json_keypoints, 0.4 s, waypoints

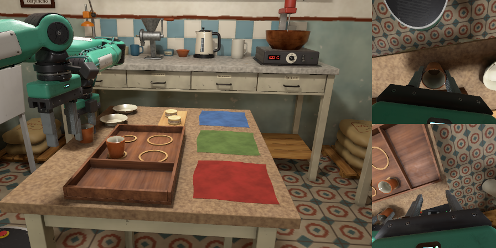R 593 -8 140, 0 0 -100, 18 -98 0, 60. L 424 238 28, 0 0 -100, 0 100 0, 52. Base. Camera 1058 -435 373, -37 87 -34, 92 39 1
{"right": {"points": [592.3, -8.0, 260.4, 585.5, 31.7, 140.4, 599.6, -47.2, 140.3]}, "left": {"points": [424.5, 238.4, 147.8, 424.4, 274.2, 27.7, 424.2, 201.8, 27.9]}, "base": [0.0, 0.0, 0.000]}

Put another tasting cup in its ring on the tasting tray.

{"right": {"points": [592.2, -8.0, 260.4, 585.4, 31.6, 140.4, 599.5, -47.2, 140.3]}, "left": {"points": [430.3, 239.3, 191.9, 430.3, 273.5, 71.9, 430.1, 204.7, 72.0]}}
